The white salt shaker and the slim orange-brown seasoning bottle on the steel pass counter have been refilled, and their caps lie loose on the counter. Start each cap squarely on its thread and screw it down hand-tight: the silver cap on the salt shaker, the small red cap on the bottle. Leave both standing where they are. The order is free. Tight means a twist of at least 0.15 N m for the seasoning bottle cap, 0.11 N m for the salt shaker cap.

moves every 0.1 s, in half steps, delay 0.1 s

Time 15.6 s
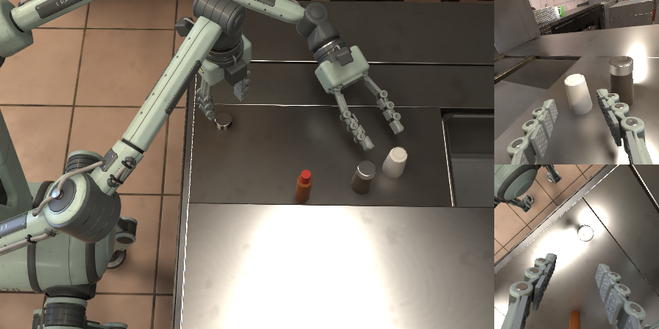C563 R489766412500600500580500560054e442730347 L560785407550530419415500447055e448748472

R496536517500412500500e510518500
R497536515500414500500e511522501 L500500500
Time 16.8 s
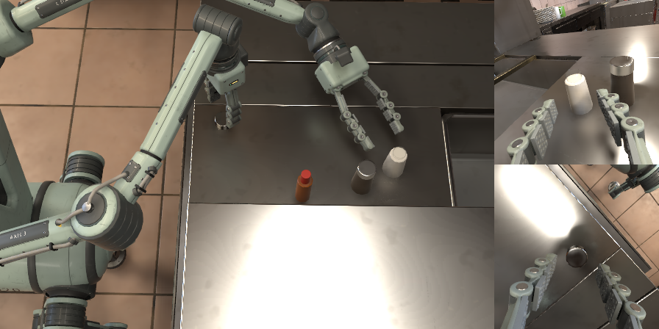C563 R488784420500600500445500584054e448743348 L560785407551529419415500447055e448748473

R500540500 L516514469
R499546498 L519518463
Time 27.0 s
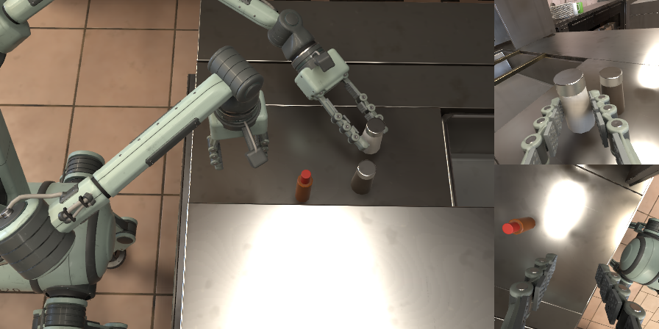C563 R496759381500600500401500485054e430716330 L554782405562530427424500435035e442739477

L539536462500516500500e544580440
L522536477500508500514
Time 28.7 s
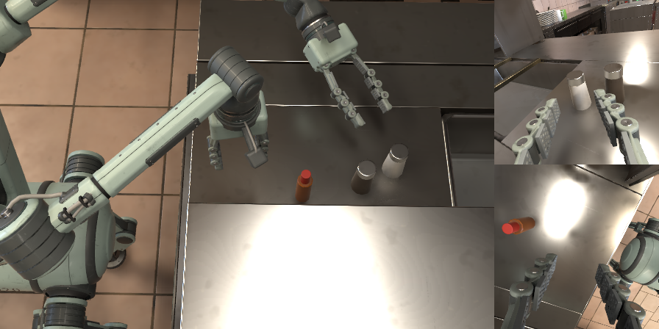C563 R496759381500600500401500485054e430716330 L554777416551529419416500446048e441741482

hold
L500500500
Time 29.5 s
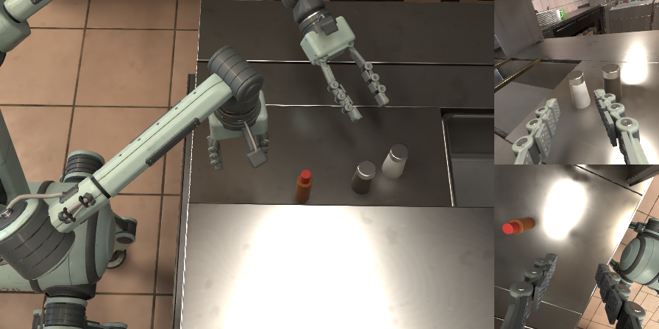C563 R496759381500600500401500485054e430716330 L553776417551530419415500447048e440740483

hold
hold
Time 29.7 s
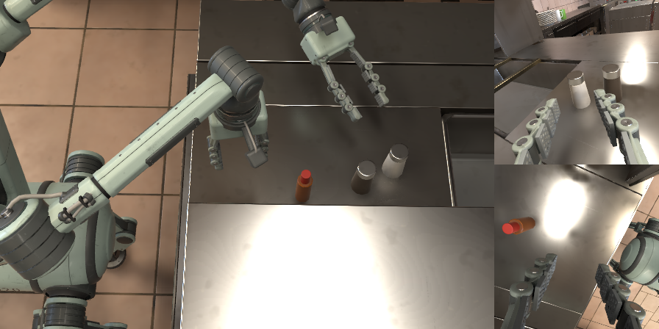C563 R496759381500600500401500485054e430716330 L553776417551529419415500447048e440740483

hold
hold
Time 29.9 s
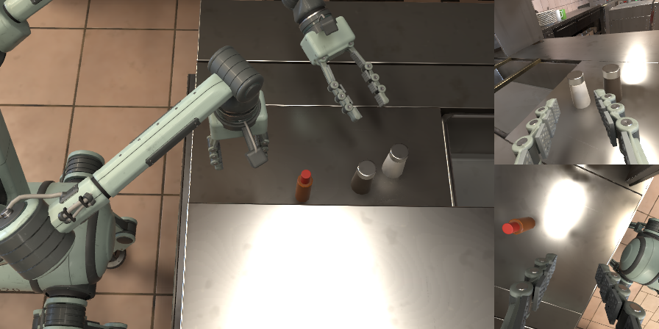C563 R496759381500600500401500485054e430716330 L553776417551529419415500447048e440740483

done
